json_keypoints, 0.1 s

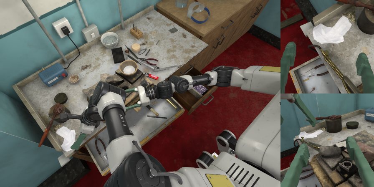R 713 359 92, 48 87 -11, 88 -48 4, 78. L 704 583 108, 29 52 -81, 78 -62 -12, 124. Camera 359 472 808, 38 -29 -88, -65 -76 -4
{"right": {"points": [655.2, 254.4, 104.9, 670.0, 382.2, 90.4, 755.7, 335.4, 94.1]}, "left": {"points": [669.2, 521.4, 205.0, 759.6, 538.8, 99.6, 647.9, 628.1, 117.0]}}

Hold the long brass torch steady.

{"right": {"points": [658.3, 258.5, 97.6, 677.3, 384.1, 84.3, 754.3, 342.1, 86.1]}, "left": {"points": [670.6, 524.1, 198.0, 745.7, 553.9, 95.1, 665.1, 618.4, 107.6]}}
